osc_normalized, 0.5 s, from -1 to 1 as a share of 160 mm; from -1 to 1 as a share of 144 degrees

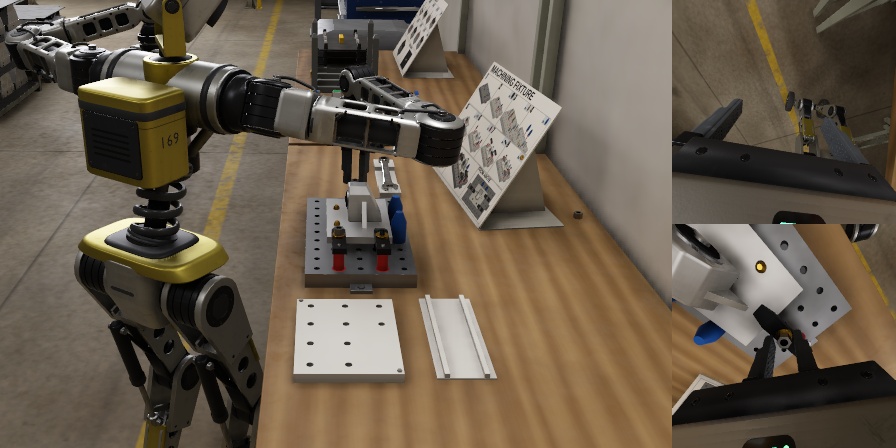R 304 -251 97, 0 0 -100, -2 100 0, 26. L 322 321 182, 0 0 -100, 0 -100 0, 110. Base. Camera -1047 -1031 690, 78 48 -41, 53 -85 2

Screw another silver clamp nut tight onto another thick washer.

[0.000, 0.000, 0.000, 0.000, 0.000, 0.092, 1.00, 0.000, 0.000, 0.000, 0.000, 0.000, 0.000, -1.00, 0.000, 0.000, 0.000]
